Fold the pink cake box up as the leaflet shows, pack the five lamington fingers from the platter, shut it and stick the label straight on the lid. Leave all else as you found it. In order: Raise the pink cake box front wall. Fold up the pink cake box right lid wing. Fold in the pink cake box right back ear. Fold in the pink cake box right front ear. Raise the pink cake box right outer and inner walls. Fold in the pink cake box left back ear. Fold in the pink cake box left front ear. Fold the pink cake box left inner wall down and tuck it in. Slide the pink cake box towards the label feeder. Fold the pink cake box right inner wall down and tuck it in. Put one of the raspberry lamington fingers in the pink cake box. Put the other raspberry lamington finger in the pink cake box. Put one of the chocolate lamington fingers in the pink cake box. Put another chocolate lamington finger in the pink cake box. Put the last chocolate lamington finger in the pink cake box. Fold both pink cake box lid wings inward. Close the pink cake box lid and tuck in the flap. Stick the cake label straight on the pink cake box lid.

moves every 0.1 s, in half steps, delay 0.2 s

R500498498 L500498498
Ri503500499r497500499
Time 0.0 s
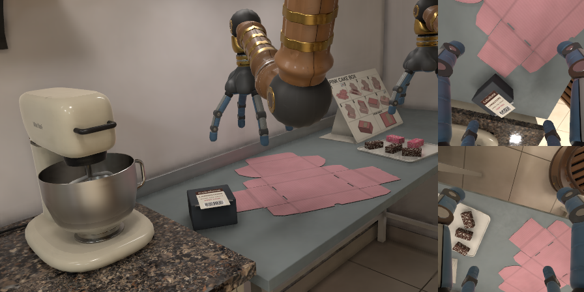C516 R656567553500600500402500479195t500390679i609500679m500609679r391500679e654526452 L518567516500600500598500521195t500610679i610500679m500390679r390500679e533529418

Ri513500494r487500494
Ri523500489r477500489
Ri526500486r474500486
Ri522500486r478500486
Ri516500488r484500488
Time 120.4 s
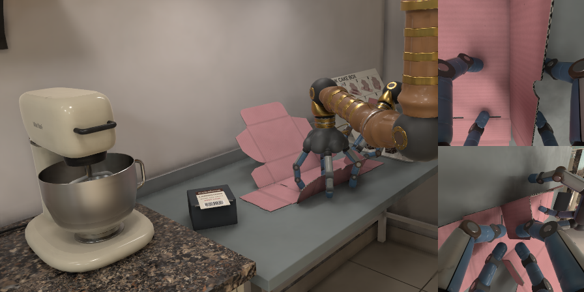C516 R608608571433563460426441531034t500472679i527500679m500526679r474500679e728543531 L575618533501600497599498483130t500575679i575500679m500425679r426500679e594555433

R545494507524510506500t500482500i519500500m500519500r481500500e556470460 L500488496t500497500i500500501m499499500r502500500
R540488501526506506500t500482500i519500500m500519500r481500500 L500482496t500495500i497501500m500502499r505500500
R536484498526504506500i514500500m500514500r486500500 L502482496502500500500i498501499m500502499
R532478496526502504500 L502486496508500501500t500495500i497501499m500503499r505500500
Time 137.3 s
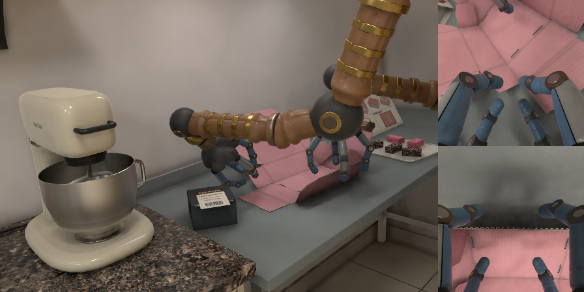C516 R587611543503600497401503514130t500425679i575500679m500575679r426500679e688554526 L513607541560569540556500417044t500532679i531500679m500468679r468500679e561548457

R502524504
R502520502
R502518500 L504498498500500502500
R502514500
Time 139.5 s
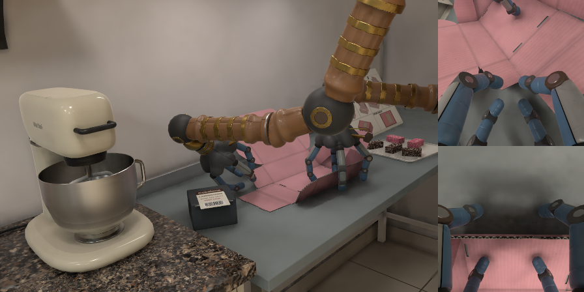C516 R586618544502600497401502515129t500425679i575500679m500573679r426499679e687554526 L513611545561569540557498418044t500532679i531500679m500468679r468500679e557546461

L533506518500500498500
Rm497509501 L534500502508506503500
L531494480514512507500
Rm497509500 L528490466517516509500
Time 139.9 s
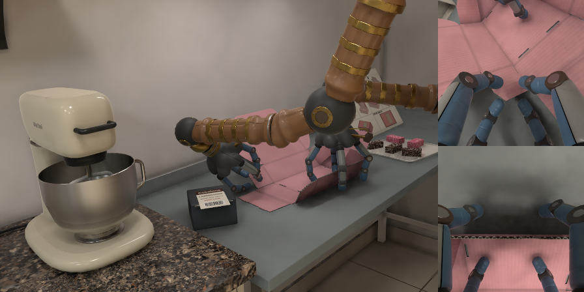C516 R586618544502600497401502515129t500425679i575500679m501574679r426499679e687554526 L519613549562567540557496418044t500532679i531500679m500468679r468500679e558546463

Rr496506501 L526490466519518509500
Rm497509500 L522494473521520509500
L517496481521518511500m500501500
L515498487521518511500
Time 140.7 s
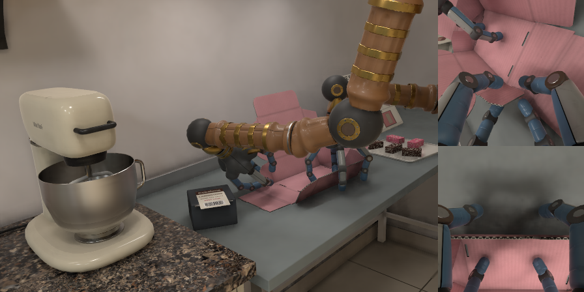C516 R587618544502600497401503515132t500425679i575500679m499576678r426500679e687554526 L527611540562565544533529410045t500532679i531500679m499468679r468500679e568551451

Rm499506501 L518498503521516513500
L520496507521514513500
Rm499505501r495506501 L523494509523512513500m503499500
L525496508523510515500
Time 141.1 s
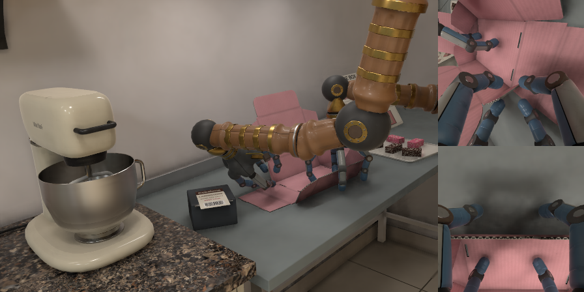C516 R587618544502600497401503515132t500425679i575500679m499576679r426500679e687554526 L531610540562564547518546413042t500532679i531500679m499470679r468500679e571552449

L527498510521508515500m503497500
L529500516519502515500m504496502
Rm499504501 L532506526519496515500i497501499m506494502
Rm501503501 L534508528515488515500m508492504
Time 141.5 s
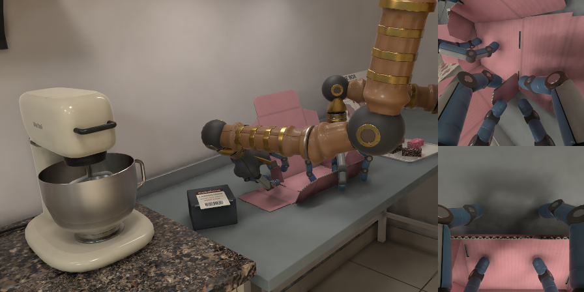C516 R586618544502600497401503515132t500425679i575500679m499576679r426500679e687554526 L535610543558562553507561421039t500532679i535499680m496473676r468500679e576554444

L532508528509482515500i493501498
Rm502502501 L525506522505482514500i498500499m503495502
L519506517503484510500
Rm502501501 L513504511502490506500i501500500m500498501
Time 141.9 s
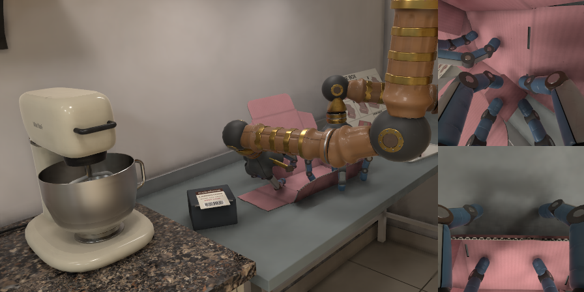C516 R586618544502600497401502515133t500425679i575500679m498577679r425500679e687554526 L541611549545563563506568427045t500532679i531500679m503467679r468500679e585555436

R502516500m503500501 Lm499499501
L500498502500498500500
Rm503499501r495505501 Lm498500500
hold
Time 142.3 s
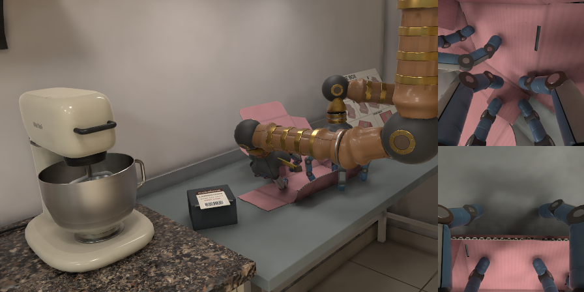C516 R586618544502600498401502515133t500425679i575500679m498577679r426500679e687554526 L543612551539564566508569428047t500532679i531500678m503466680r468500679e589555431

Rm504499501 L502500498m498501499
Rm504498501 Lm498501499
Rr494505501 Lm498501499
Lm498501500
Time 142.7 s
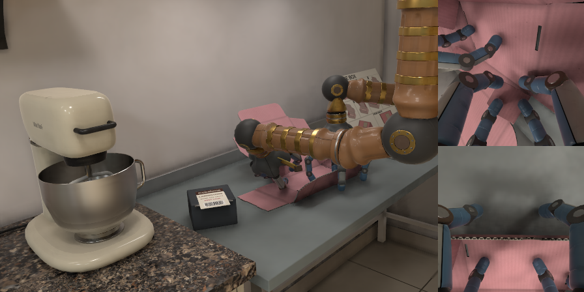C516 R586618544502600498401502516132t500425679i575500679m499577679r426500679e687554526 L543612551539564566508569428046t500532679i531500678m501467679r468500679e589555431

Rm504497500 Lm499501500
Rm505497500
L500500500
Rm505496501 L494496492500502498500
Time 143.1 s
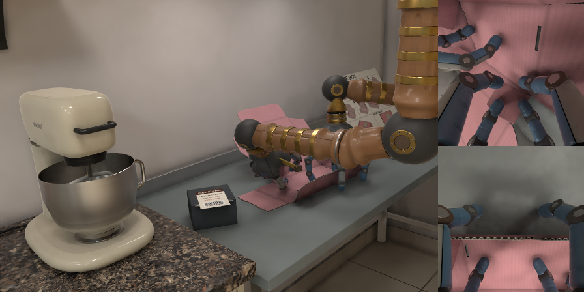C516 R586618544502600498401502516132t500425679i575500679m499577679r426500679e687554526 L543612551539564566508569428044t500532679i531500678m499468679r468500679e589555431

Rm505496501r493506501 L485492483498506496500
L474490472495512492500
Rm505495501 L464488462495516488500t500498499m500501500r502500499
L461490450497514490500t500492499i494500500m501506500r508500499
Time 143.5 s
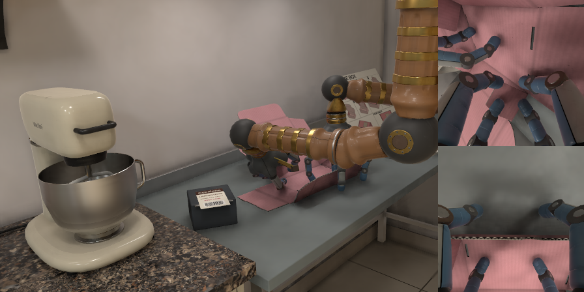C516 R586618544502600498401502516132t500425679i575500679m499577679r426500679e687554526 L541611548542564564508568427044t500532679i532500678m499469679r468500679e588555432

L460492442500512498500t500487499i489500500m501512500r513500499
Rm505495500 L464496434505506508500t500488500i489500500m501512500r512500500
Rr493505500 L466496432509500515500t500499500i498500499m500503499r502500499
Rm506495500 L480498431509496519500t500493496i488500494m500512494r511500494
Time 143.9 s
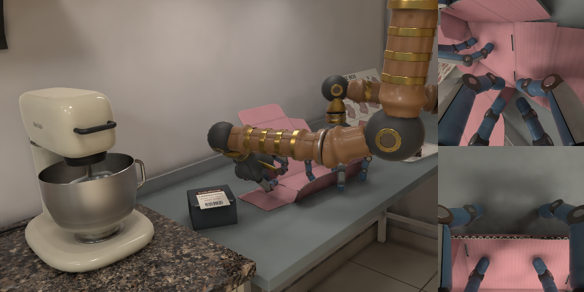C516 R586618544502600498401502516131t500425679i575500679m499576679r425500679e687554526 L532609537550562560503568427027t500522679i525500679m500475679r476500679e583555437

L494498432509494519500t500498500i497500500m500503500r503500500
Rm505495501 L510502431509496517500t500495498i494500498m500507497r506500498
L520506431509496517500t500491495i487500493m500514492r514500493
Rr494504501 L528506432507494516500t500502502i503500502m500497502r497500502
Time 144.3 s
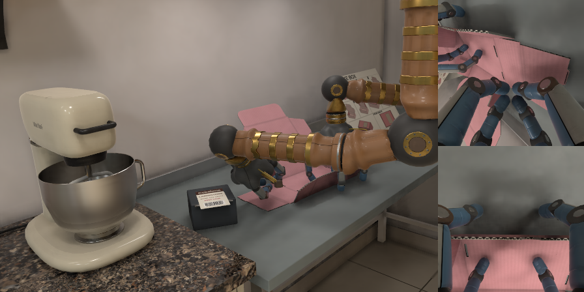C516 R586618544502600498401502516130t500425679i575500679m501575678r424501678e687554526 L528609521539564566496573432013t500517677i517500677m500484677r484500677e590555428

L534506432507494514500t500503502i502500502m500497502r497500502
Rr495504501 L538508433507496514500t500496498i493499496m500507496r507500496
Rm504496501 L542512439507496512500t500502501i503500502m500496502r497500502
L551514447505496510500t500500501i500500501m500499500r500500501
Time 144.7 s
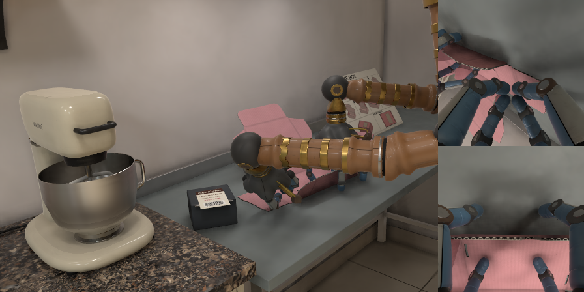C516 R586618544502600497401502516130t500425679i575500679m501575679r424501678e687554526 L534610506529565570489575435012t500517678i516500677m500485677r484500677e605553414

L561516454502496506500t500496498i494500497m500506497r506500497
Rr495503502 L562514474502496504500t500502501i503500502m500497502r497500502
L554510501502498504500i503500502
Rm503496501 L541508519
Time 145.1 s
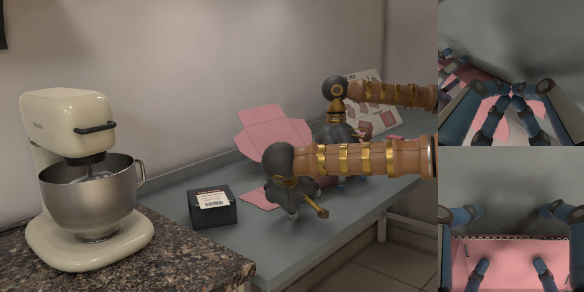C516 R586618544502600497401502516130t500425679i575500679m501575679r424501678e687554526 L545614495523565573486576437006t500513676i513500675m500488675r488500676e620547402

Rr496503501 L528506528
Rr496502501 L512504527500500498500
L495500520500500494500
L485496521499502492500
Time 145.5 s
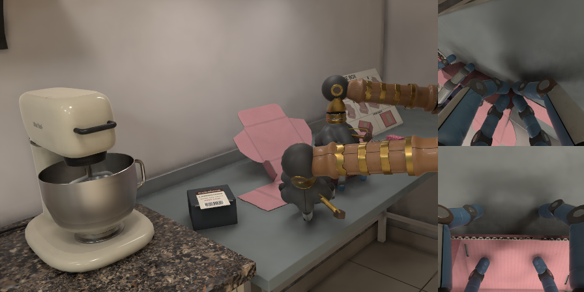C516 R586618544502600498401502515130t500425679i575500679m501575679r425501679e687554526 L553615499522564573485577437015t500518678i517500678m500483678r483500679e626544399

L478498525499504490500
Rm502496500 L474498532499504486500
L474496536499504486500
Rm502497500r496502500 L472494538495504484500m499499501
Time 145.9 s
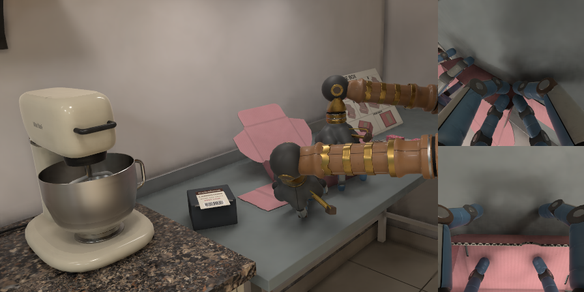C516 R586618544502600498401502515130t500425679i575500679m501574679r425501679e687554526 L550615505527563573490577437015t500518679i517500678m501483678r483500679e620547403

Rr497502500 L474490540489506481500
L477486542487508479500
Rm502497501 L479484541487508479500m498499501
L487486541485508479500
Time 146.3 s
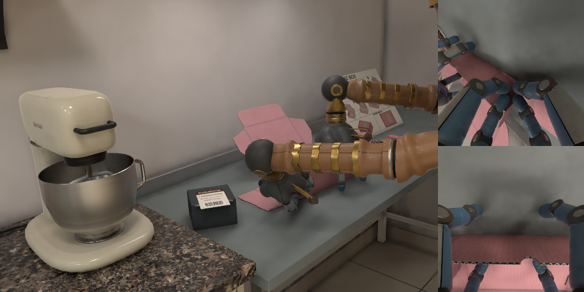C516 R586618544502600498401502515130t500425679i575500679m501574679r424500679e687554526 L545613513538562569498575434015t500518679i517500678m501483679r483500679e608552412

L499488540483510479500m498498501
Rm501498501r498502501 L513490541481512481500
L525490541481512481500
L530492536481514483500
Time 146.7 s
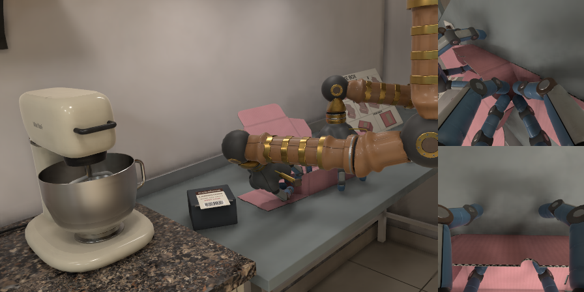C516 R586618544502600498401502515129t500425679i575500679m501574679r424500678e687554526 L543610521553562558505567426015t500518679i517500678m499483679r483500679e595555424

Rm501499501r498502502 L532494532481516485500m501497501
L532498526481518487500m502497501
L533500520481520491500i501499501m502499500
Rr499502501 L535500514482520495500
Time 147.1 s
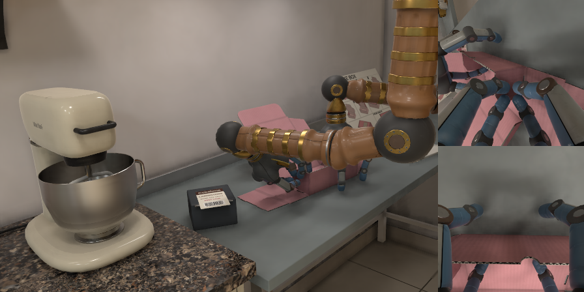C516 R586618544502600498401502515130t500425679i575500679m501574679r424500679e687554526 L550609528566562543504554416017t500518679i516501678m499482679r483500679e586555434

L533500510482520497500i503498501m500501499
L529502508486516499500i503498501
Rm500500501 L522502507488512501500i504499502m500501500
L514502503
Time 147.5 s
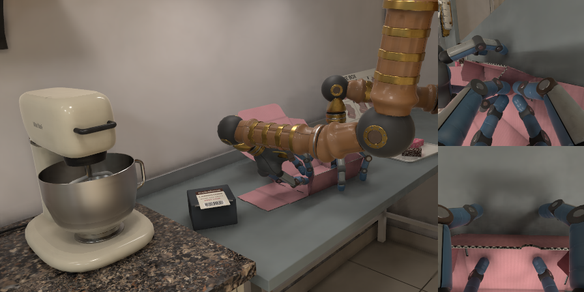C516 R586618544502600498401502515130t500425679i575500679m501574679r425500679e687554526 L556609531574563524493543410017t500518679i516500678m500482679r483500679e580554442

L504500502498502500500
L502500500
hold
Rm500500501
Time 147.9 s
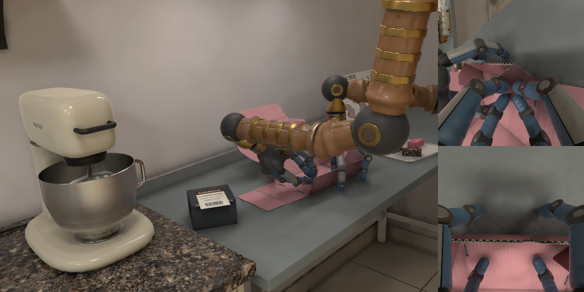C516 R586618544502600498401502515130t500425679i575500679m500574679r424500679e687554526 L559610531574564518489539408016t500518679i518500679m500482679r483500679e579554444

Rr500503501
L500500498
Rm500501501 L492500497504496502500
L482500495508492503500
L473498492514488503500
L467498488516484505500i501501500
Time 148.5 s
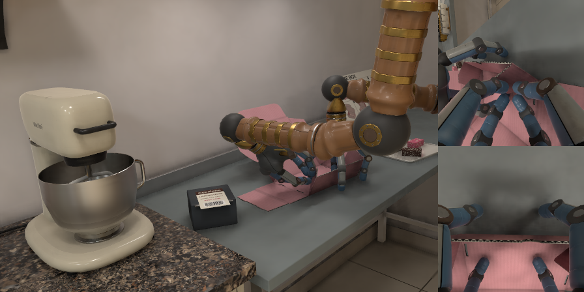C516 R586618544502600498401502515130t500425679i575500679m500574679r425500679e687554526 L557610531573564521491541409016t500518679i518499679m500482679r483500679e579554444

Rr501502501 L465496484518482505500
L463494484518484505500
Rm499501501 L465496482518484507500i499500500
R504512500 L469494482521488511500t500504500i503500500m500496500r495500500
